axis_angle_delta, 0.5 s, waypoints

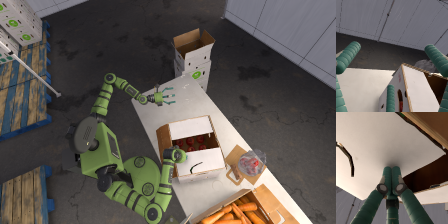R 527 -216 375, 41 2 -91, -74 60 -32, 2. L 631 187 505, 97 -25 0, -15 -59 79, 102. Camera 410 -477 1455, 11 50 -86, 92 -37 -10

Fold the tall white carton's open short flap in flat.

right position: 0.0 0.1 -1.3; rotation: 0.70 -0.40 0.60 0.1; gripper: 0.1
left position: 0.0 0.0 0.0
